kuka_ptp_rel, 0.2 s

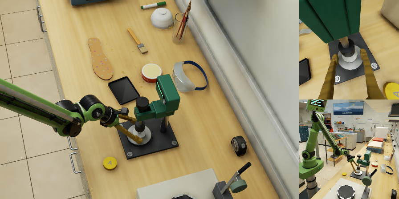R joints -14 21 147 -21 51 31, 736 103 54, 67 -11 -73, -16 -99 0, 75. Torso joints 244. Camera 394 -739 1500, 24 54 -80, 95 -31 8

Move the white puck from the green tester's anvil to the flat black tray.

PTP_REL {A1 0.21, A2 0.87, A3 0.08, A4 0.17, A5 -0.06, A6 -0.26}
